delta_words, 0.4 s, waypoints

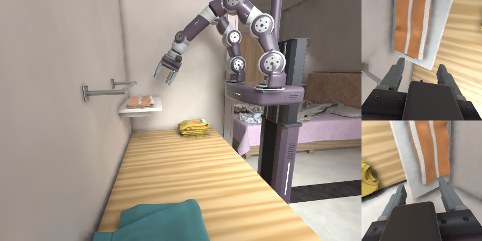R -121 58 1203, -49 87 -6, -86 -49 -13, 70. L -95 58 1030, -49 87 4, 87 48 13, 70. Base. Camera 1212, -1 26 96, 100 3 0

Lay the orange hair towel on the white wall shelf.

R right 35 down 12 away 1 tipright 2 close 1 L right 35 down 12 near 8 tipaway 1 cw 1 tipright 2
